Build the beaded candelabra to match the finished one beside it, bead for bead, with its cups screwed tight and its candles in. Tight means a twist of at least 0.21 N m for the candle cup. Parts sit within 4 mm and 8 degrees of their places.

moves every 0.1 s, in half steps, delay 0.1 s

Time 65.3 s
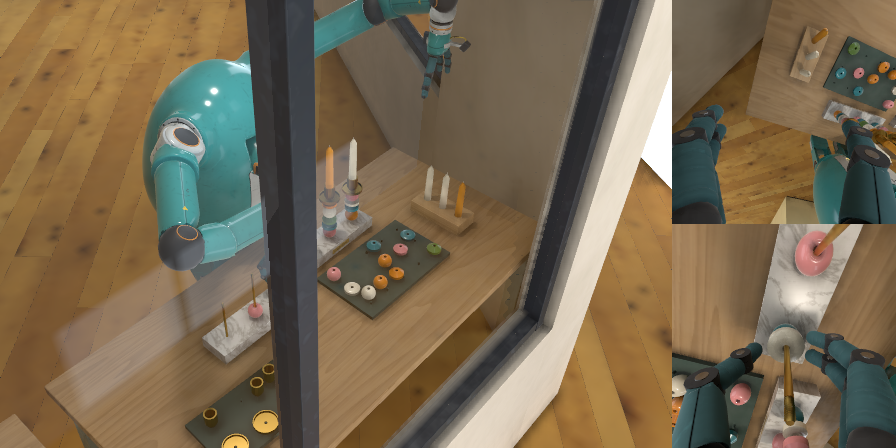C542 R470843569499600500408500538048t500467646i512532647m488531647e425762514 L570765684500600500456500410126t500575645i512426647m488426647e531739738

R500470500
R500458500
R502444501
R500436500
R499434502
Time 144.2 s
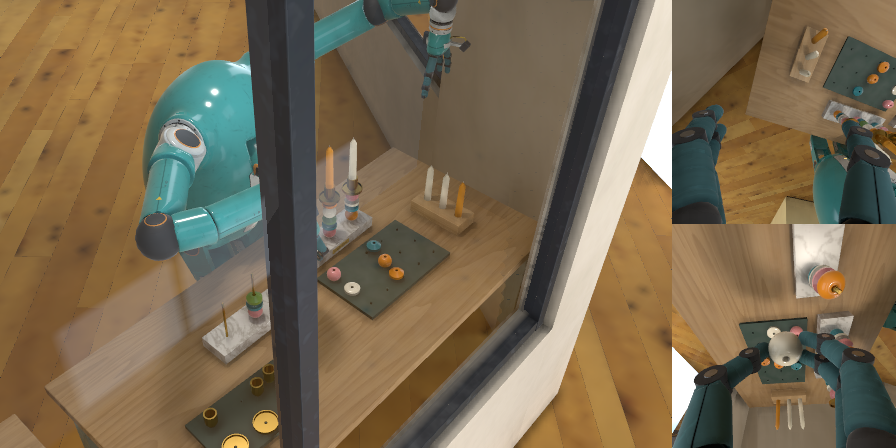C542 R487811563518597519428500569029t500477645i512524647m488523646e413753513 L570765684500600500456500410126t500575645i512426647m488426647e531740738

R429482474499472502500
R429482474500472500500
R429484474500470500500
R429486474499470502500
R435488474499474502500
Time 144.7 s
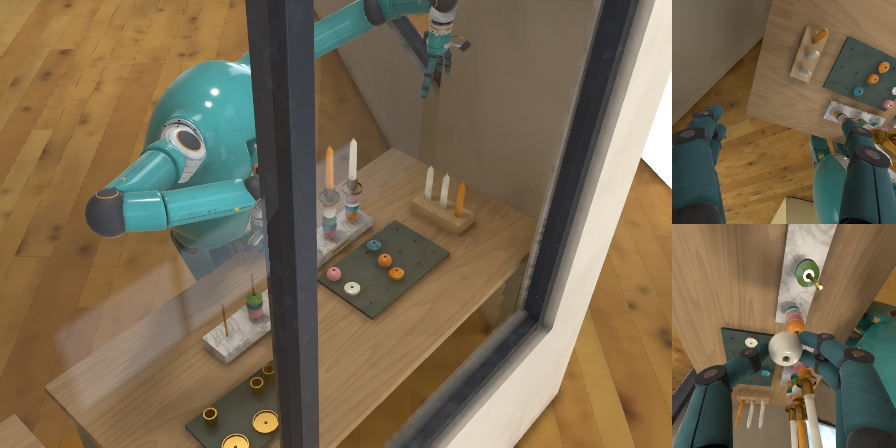C542 R467806556512597522412500547029t500477645i512524647m488523646e390741518 L570765684500600500456500410126t500575645i512426647m488426647e531740738

R444494479502480501500
R463504485502486501500
R480510491499490502500
R491510495
R498508499
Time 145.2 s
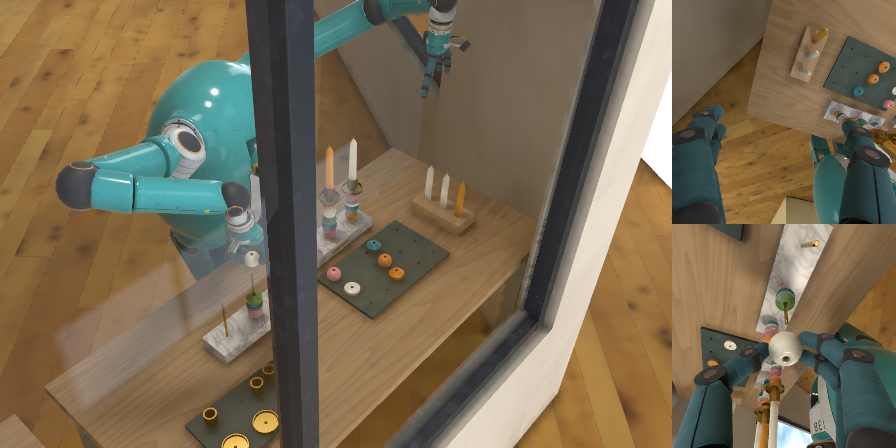C542 R454806551508597524405500531029t500477645i512524647m488523646e378732526 L570765684500600500456500410126t500575645i512426647m488426647e531740738

R500506500
R500502500
hold
hold
R500508500
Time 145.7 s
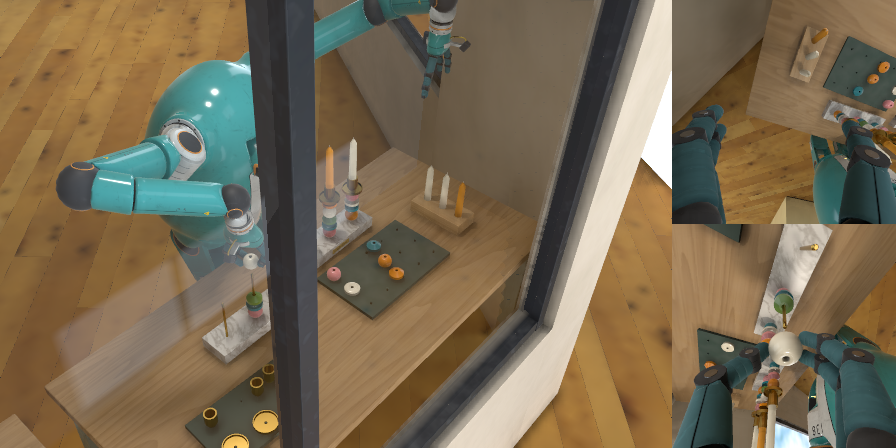C542 R454807551507597524405499530029t500477645i512524647m488523646e378732525 L570765684500600500456500410126t500575645i512426647m488426647e531740738

R498518499
R501522498
R503522499
R500514500
hold
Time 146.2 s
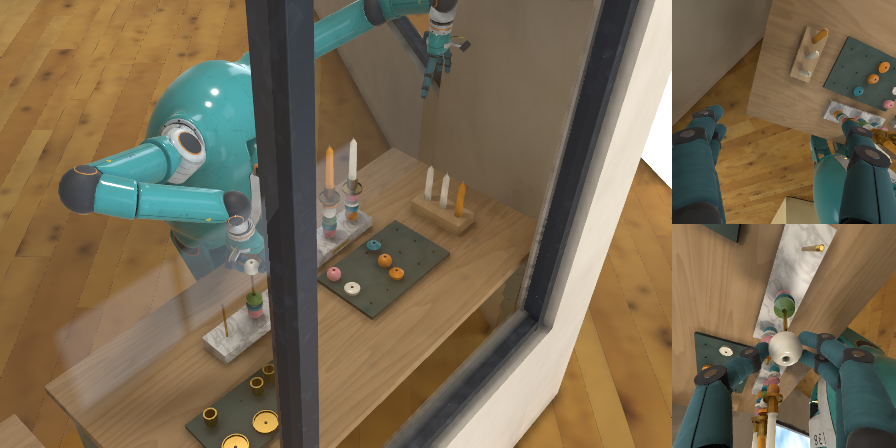C542 R454812550507597524405499530029t500477645i512524647m488523646e379734524 L570765684500600500456500410126t500575645i512426647m488426647e531740738

hold
hold
R500502500
R501506498
R500510500
R500510500
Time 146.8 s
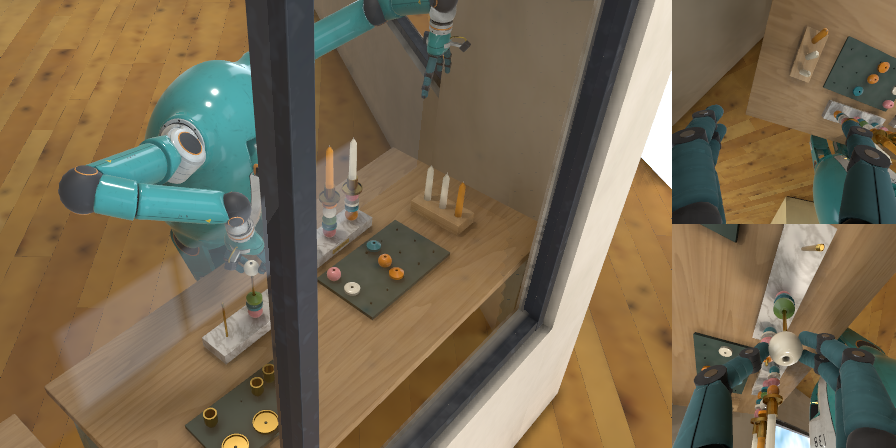C542 R454813550507597524405499530029t500477645i512524647m488523646e380734524 L570765684500600500456500410126t500575645i512426647m488426647e531740738

R500510500
R500510500
R500512500
R500512500
R500510500
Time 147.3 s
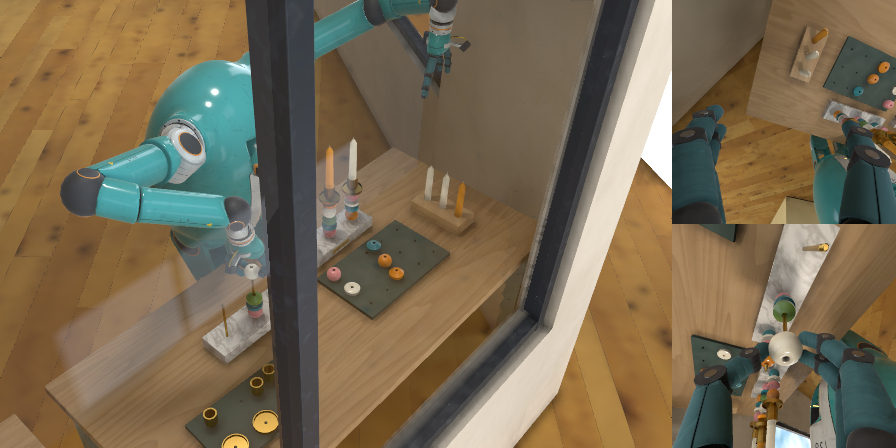C542 R454816551507597524405499530029t500477645i512524647m488523646e380735523 L570765684500600500456500410126t500575645i512426647m488426647e531740738

R500510500
R502510501
R502510501
R500510500
R500510500
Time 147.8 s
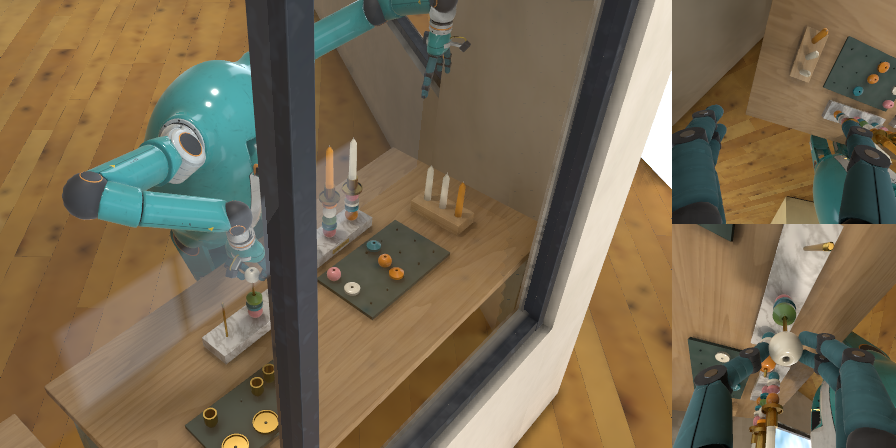C542 R454819551507597524405499530029t500477645i512524647m488523646e381736522 L570765684500600500456500410126t500575645i512426647m488426647e531740738

R500510500
R501510498
R501510498
R502510501
R502512501
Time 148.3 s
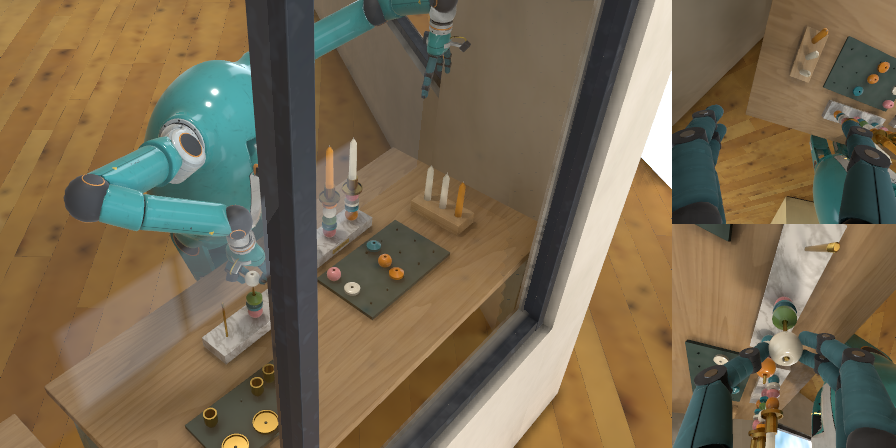C542 R454822550507597524405499530029t500477645i512524647m488523646e382737522 L570765684500600500456500410126t500575645i512426647m488426647e531740738

R500512500
R500510500
R500510500
R500510500
R500510500
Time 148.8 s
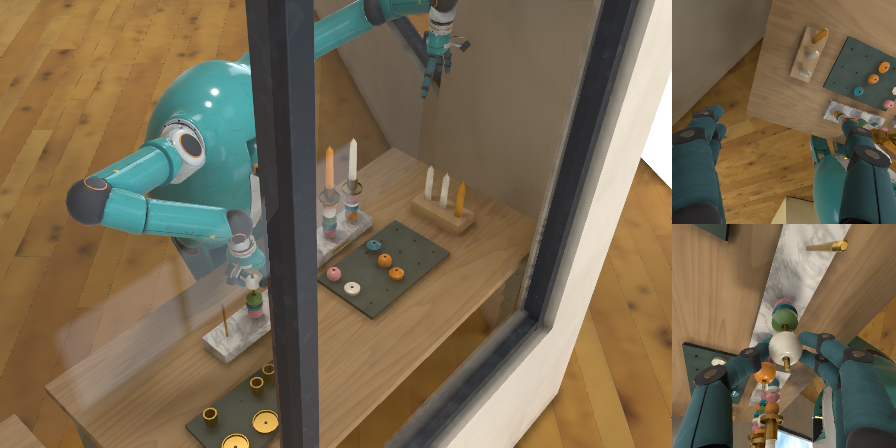C542 R454825551507597524405499530029t500477645i512524647m488523646e383738521 L570765684500600500456500410126t500575645i512426647m488426647e531740738

R502510501
R502510501
R501510498
R500512500
R502512501
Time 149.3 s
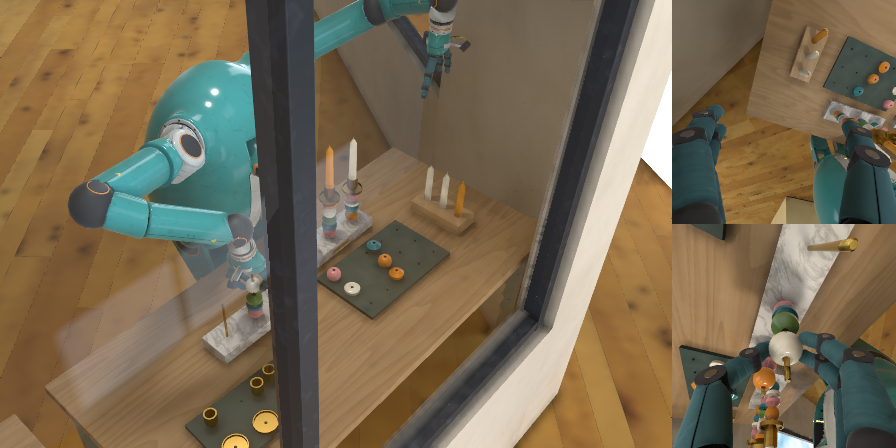C542 R454827551507597524405499531029t500477645i512524647m488523646e384740520 L570765684500600500456500410126t500575645i512426647m488426647e531740738

R502510501
R500510500
R500512500
hold
hold
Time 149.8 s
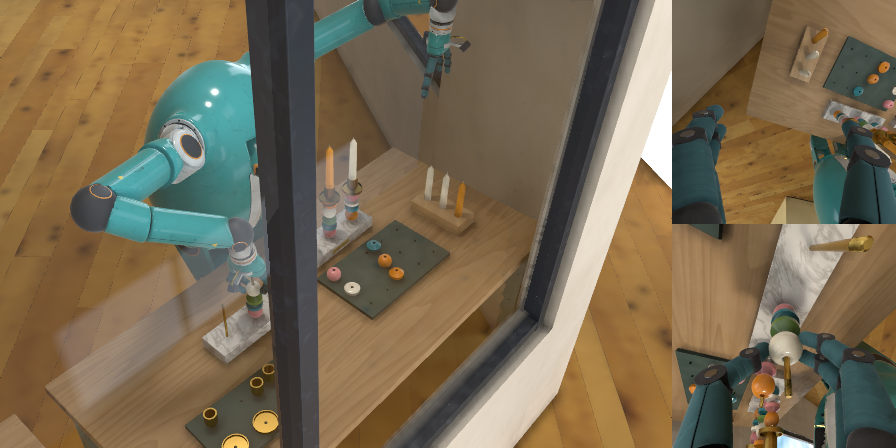C542 R454831551507597524405499530029t500477645i512524647m488523646e385741519 L570765684500600500456500410126t500575645i512426647m488426647e531740738

R500500500
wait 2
Rt500504499i500496499m500497499
Rt500501500i500499500m500499500
Rt500498500i500502500m500502500
Rt500497500i500503500m500503500
Rt500496500i500504500m500504500
Rt500494500i500506500m500505500
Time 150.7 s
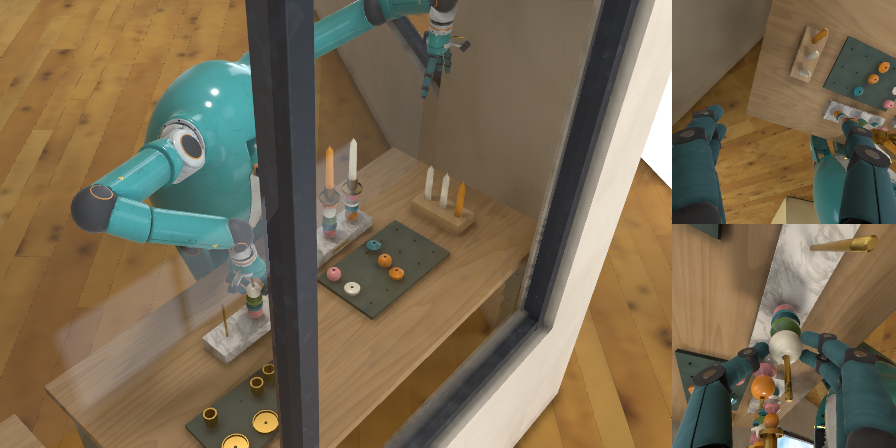C542 R454831551507597524405499530034t500474646i512527647m488525646e385742519 L570765684500600500456500410126t500575645i512426647m488426647e531740738

Ri500503500
Rm500503500
hold
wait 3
R500494500
R500482500
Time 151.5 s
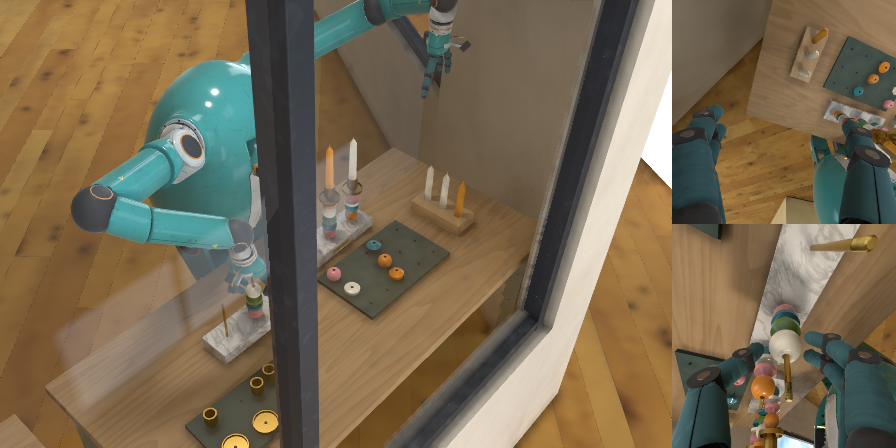C542 R454831551507597524405499530044t500469646i512530647m488530647e385742519 L570765684500600500456500410126t500575645i512426647m488426647e531740738

R502466501
R502454501
R501442498
R503434499
R512442502501500498500
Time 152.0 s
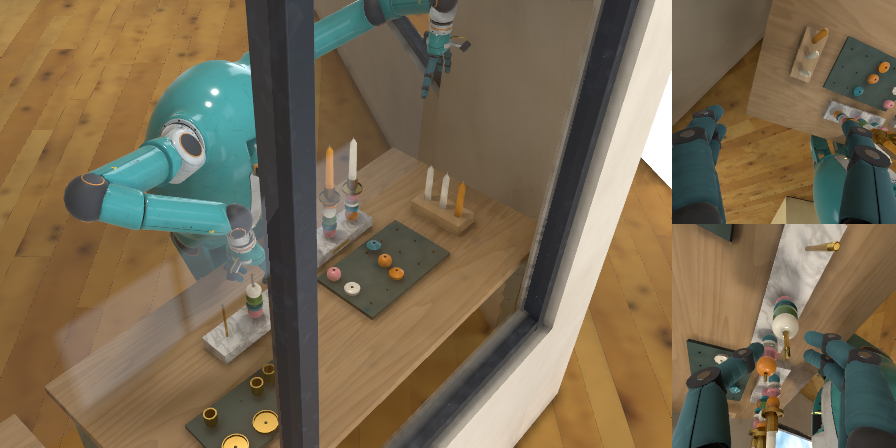C542 R454819550507597524405500531044t500469646i512530647m488530647e382737522 L570765684500600500456500410126t500575645i512426647m488426647e531740738

R525456508503498499500
R544474515
R559490520504500499500
R569502521
R572508524503500499500
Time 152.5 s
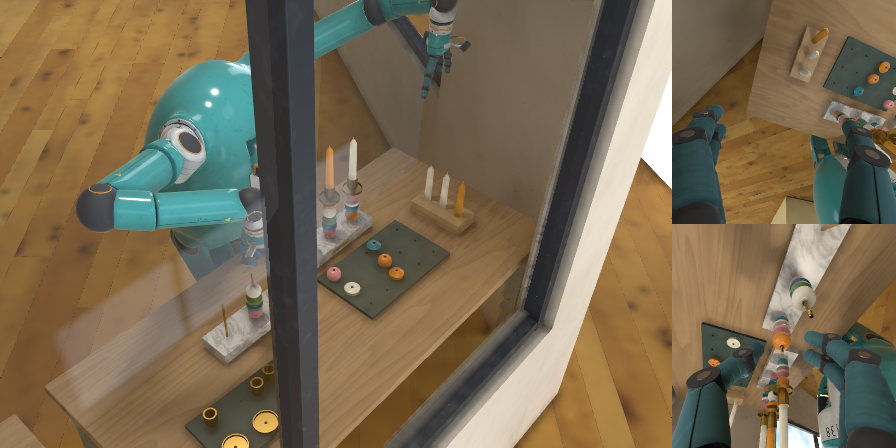C542 R465810554508596526405500530044t500469646i512530647m488530647e388740519 L570765684500600500456500410126t500575645i512426647m488426647e531740738

R571512526505498497500
R569512526e577544484
R571510526503500499500
R573508527503500497500
R575510527505500497500
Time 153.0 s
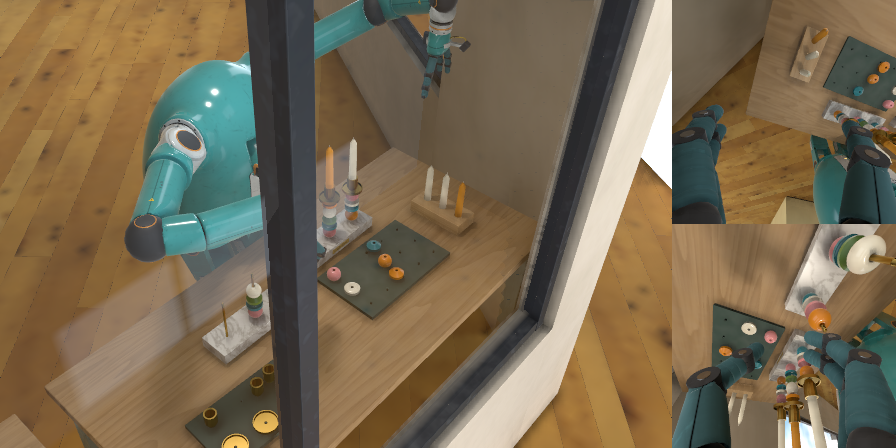C542 R485813561509595530404499529044t500469646i512530647m488530647e410755512 L570765684500600500456500410126t500575645i512426647m488426647e531740738

R578512526
R578512526503500499500
R575512527503498497500
R569516532505498497500e567520520
R563520538503500497500
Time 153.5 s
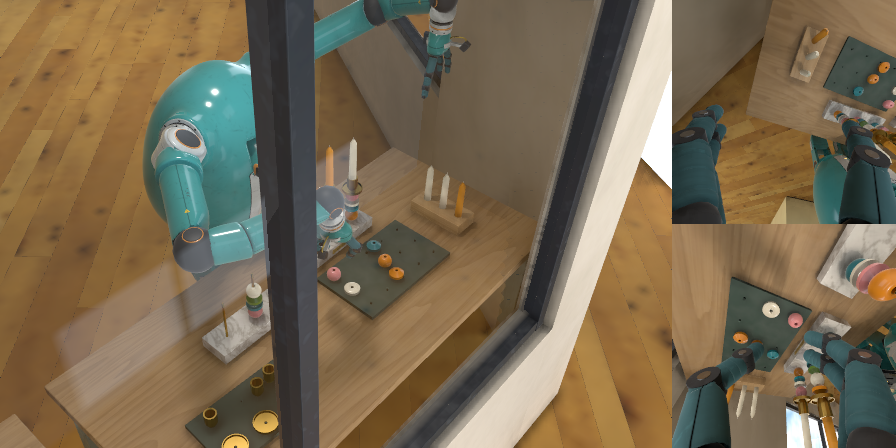C542 R506816569509594534404499528044t500469646i512530647m488530647e432765515 L570765684500600500456500410126t500575645i512426647m488426647e531740738

R557524543503500497500
R554532548
R550530553503500497500
R545530555505500497500
R545530555
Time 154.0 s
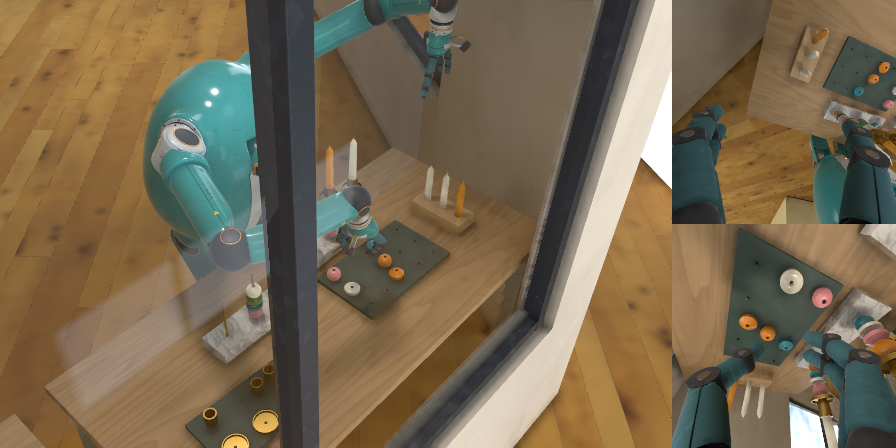C542 R521824582511592537404500527044t500469646i512530647m488530647e449771522 L570765684500600500456500410126t500575645i512426647m488426647e531740738

R545530553503500497500
R548530552503500497500
R544530551503500499500e544516540
R538534544503500499500
R529538533503500497500
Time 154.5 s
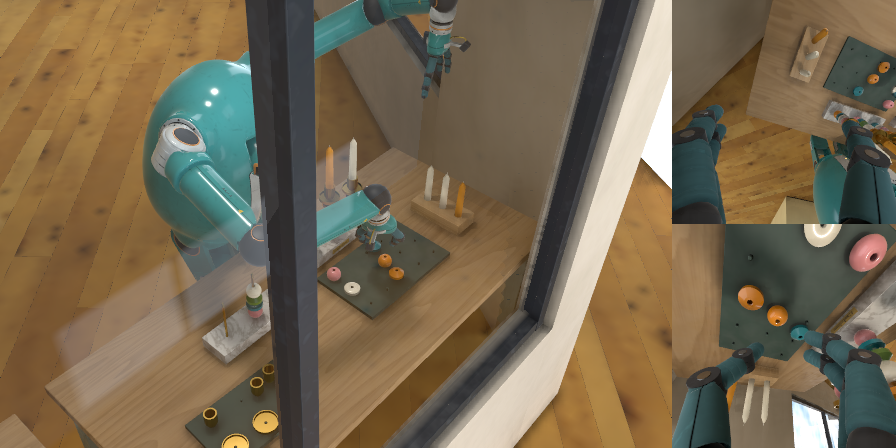C542 R534832596511591540404500527044t500469646i512530647m488530647e462778533 L570765684500600500456500410126t500575645i512426647m488426647e531740738

R517544518
R509544510
R505542504
R502536501
R500524500500500500500
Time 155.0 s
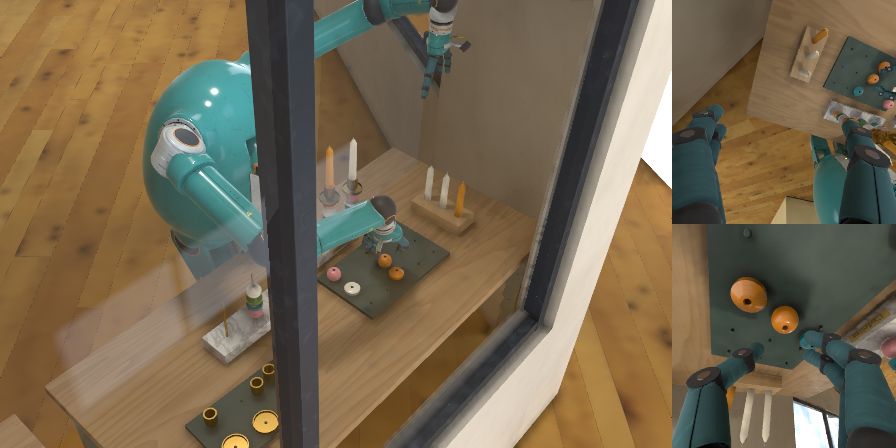C542 R538844600512591541404500527044t500469646i512530647m488530647e466785539 L570765684500600500456500410126t500575645i512426647m488426647e531740738

R497514501
R500508500
hold
R500500500
hold
hold
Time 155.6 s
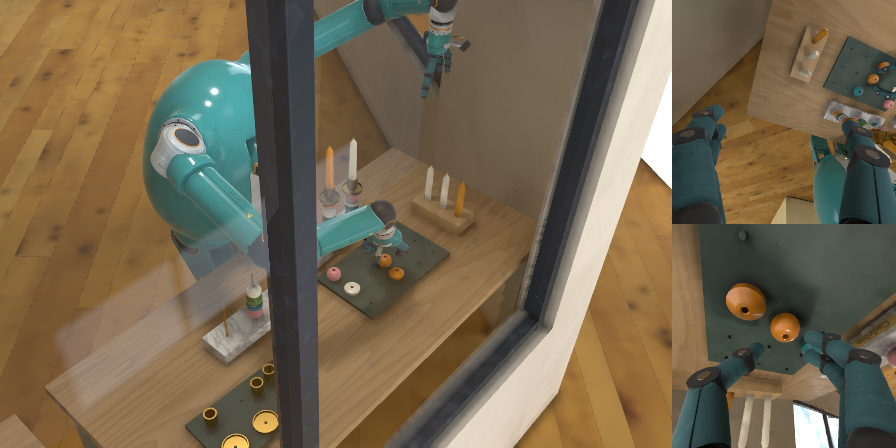C542 R537847600512591541404500527044t500469646i512530647m488530647e466787539 L570765684500600500456500410126t500575645i512426647m488426647e531740738

R500504500
R500508500
R500516500
R500522500
R499526502
R497526501
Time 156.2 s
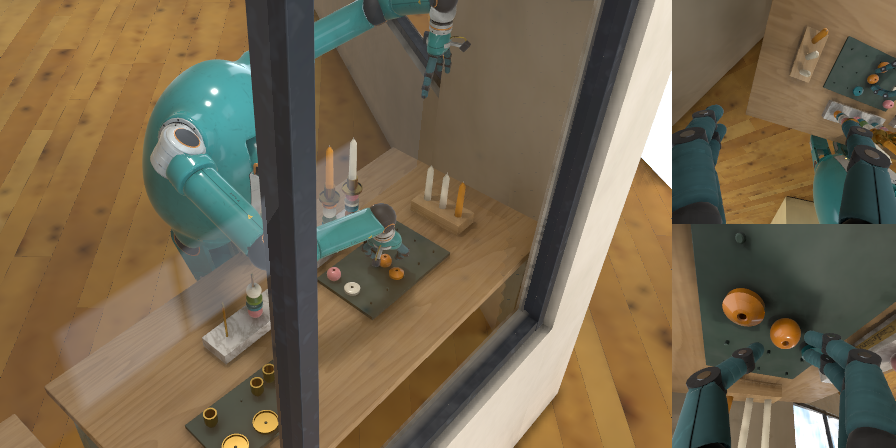C542 R537850600512591541404500527044t500469646i512530647m488530647e466788540 L570765684500600500456500410126t500575645i512426647m488426647e531740738

R498520499
R501512498
hold
hold
hold
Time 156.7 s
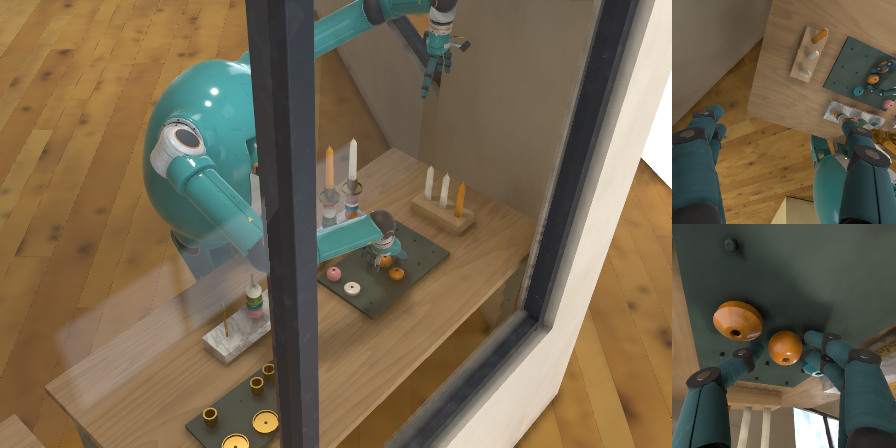C542 R537855600512591541404500527044t500469646i512530647m488530647e465791541 L570765684500600500456500410126t500575645i512426647m488426647e531740738

Rt500506500i500494500m500495500
hold
Rm500495500
R500500500t500506500i500494500m500495500
Rt500506500i500494500m500495500
Rt500501500i500499500m500495500
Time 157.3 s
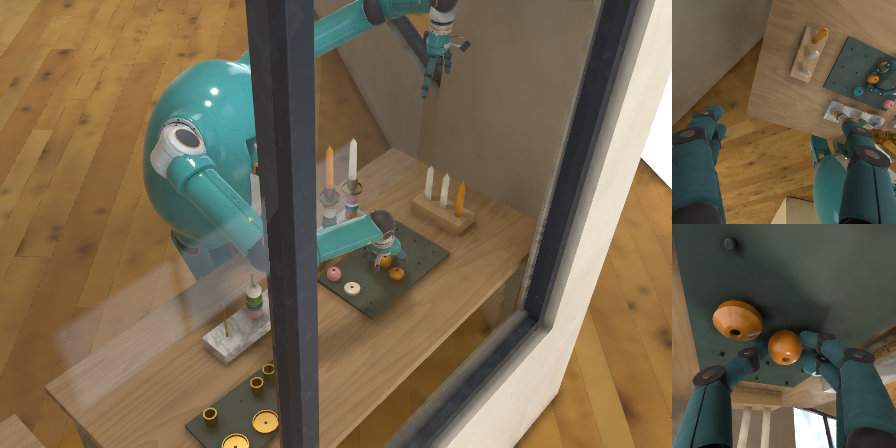C542 R537855600512591541404500527032t500475646i512525647m488524647e465791541 L570765684500600500456500410126t500575645i512426647m488426647e531740738

Rm500495500
Rt500505498i500495498m500498499
Rt500510497i500493498m500497499
Rt500511497i500492498m500496498
hold
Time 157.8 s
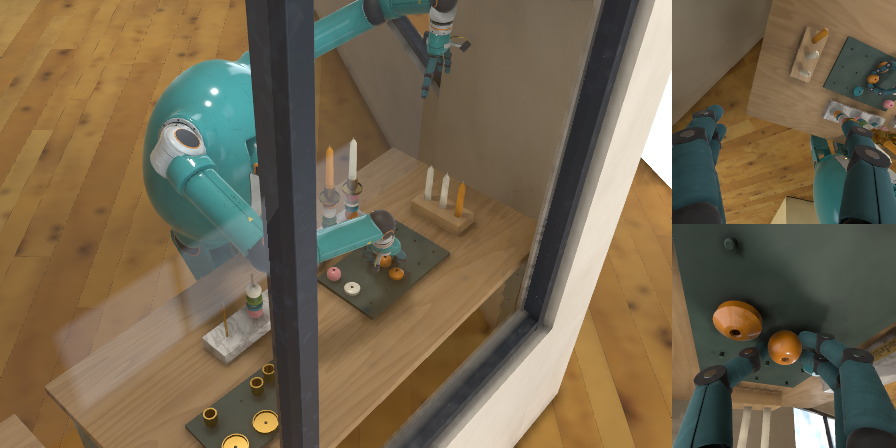C542 R537855600512591541404500527030t500476646i512524647m488522647e465791541 L570765684500600500456500410126t500575645i512426647m488426647e531740738

R500498500i500492498m500495498
R500494500
R500484500i500491498
R500474500m500494499e503480492
R499464497t500510497
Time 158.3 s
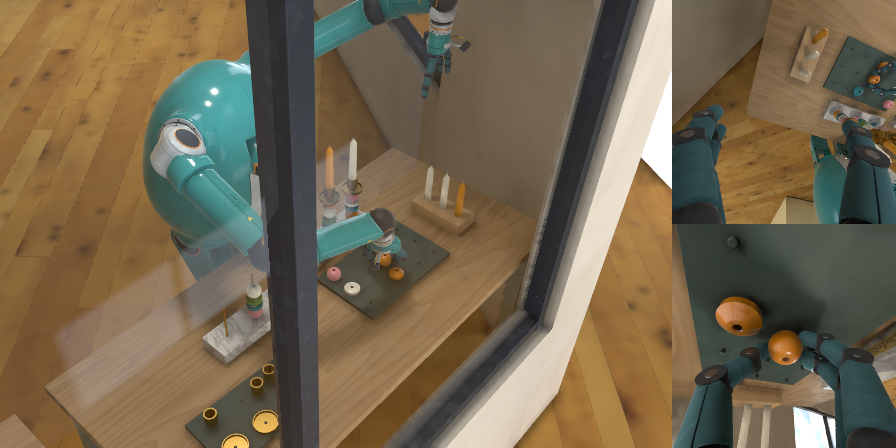C542 R537852600512591541404500527029t500477646i512524647m488522646e465790540 L570765684500600500456500410126t500575645i512426647m488426647e531740738

R499458497
R496458494m500494498
R487462487
R475468473499502502500
R465472461
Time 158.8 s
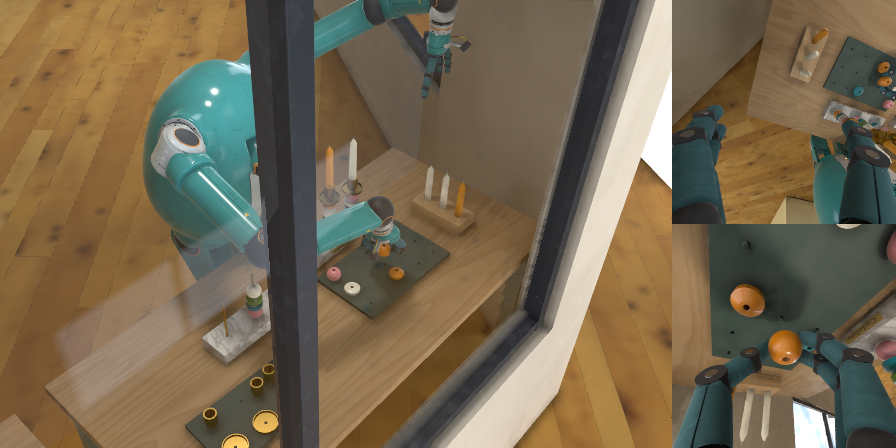C542 R535842598512591541404500527029t500477646i512524647m488522646e465784537 L570765684500600500456500410126t500575645i512426647m488426647e531740738

R457478452502504501500
R451484445502506501500
R450484443
R448482442500504500500e439476456
R448482442500504500500
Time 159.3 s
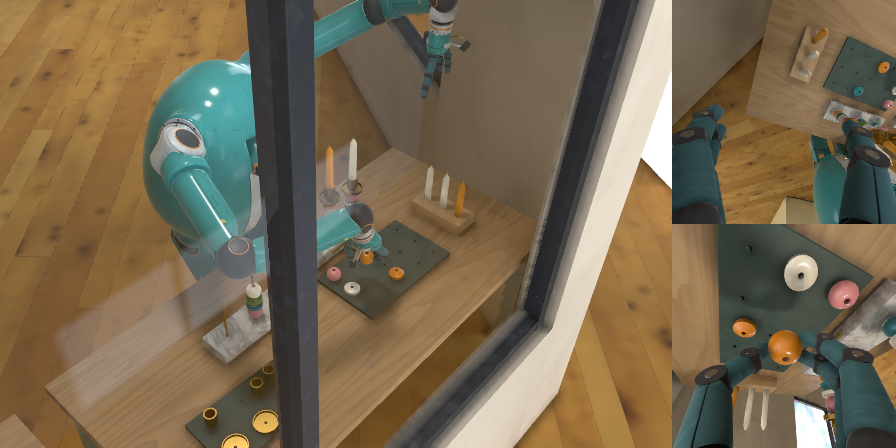C542 R523836584513591540405500531029t500477646i512524647m488522646e451780525 L570765684500600500456500410126t500575645i512426647m488426647e531740738

R448484442499504502500
R450484441499504502500
R450482441502504501500
R448480440502506501500
R446482440
